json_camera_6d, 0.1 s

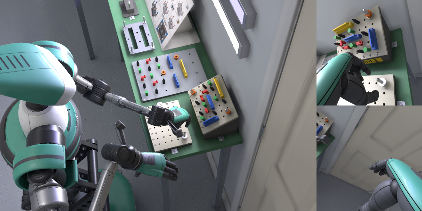R -10 211 1430, 5 55 84, 99 -14 4, 96, tips 15 -12 123, 21 106 124, 4 106 125, -13 107 122, -28 104 102. L 95 95 1808, 7 56 82, -75 58 -33, 24, tips 15 -20 124, 15 -74 126, 6 -44 73, -10 -41 65, -22 -40 59. Base. Camera 1652, -4 -54 -84
{"right": {"position": [-0.010, 0.211, 1.430], "rotation": [-0.137, -0.827, 0.546, 0.989, -0.140, 0.037], "gripper": 0.096, "thumb": [0.015, -0.012, 0.123], "index": [0.021, 0.106, 0.124], "middle": [0.004, 0.106, 0.125], "ring": [-0.013, 0.107, 0.122], "little": [-0.028, 0.104, 0.102]}, "left": {"position": [0.095, 0.095, 1.808], "rotation": [0.662, 0.592, -0.459, -0.746, 0.579, -0.330], "gripper": 0.024, "thumb": [0.015, -0.020, 0.124], "index": [0.015, -0.074, 0.126], "middle": [0.006, -0.044, 0.073], "ring": [-0.010, -0.041, 0.065], "little": [-0.022, -0.040, 0.059]}, "base": [0.000, 0.000, 0.000]}

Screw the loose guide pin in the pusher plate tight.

{"right": {"position": [-0.011, 0.210, 1.430], "rotation": [-0.138, -0.827, 0.545, 0.989, -0.140, 0.037], "gripper": 0.096, "thumb": [0.015, -0.012, 0.123], "index": [0.021, 0.106, 0.124], "middle": [0.004, 0.106, 0.125], "ring": [-0.013, 0.107, 0.122], "little": [-0.028, 0.104, 0.102]}, "left": {"position": [0.091, 0.096, 1.809], "rotation": [0.678, 0.597, -0.428, -0.733, 0.588, -0.341], "gripper": 0.025, "thumb": [0.015, -0.020, 0.124], "index": [0.014, -0.075, 0.126], "middle": [0.006, -0.044, 0.074], "ring": [-0.010, -0.041, 0.066], "little": [-0.021, -0.039, 0.060]}, "base": [0.000, 0.000, 0.000]}
